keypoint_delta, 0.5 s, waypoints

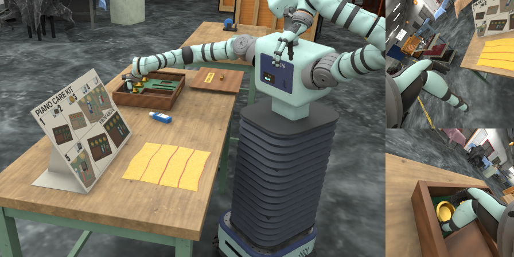R -282 693 1702, -10 99 -5, -46 0 89, 49, tips 13 7 105, 18 69 105, 3 69 105. L 293 323 1129, -1 100 0, 66 1 75, 81, tips 13 10 103, 18 -89 104, 3 -90 105. Base. Camera 725, 2 45 89, 100 -4 0

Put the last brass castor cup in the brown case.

R500500500502500496497500505t500497500i500503500m500503500 L500500500 B500500500
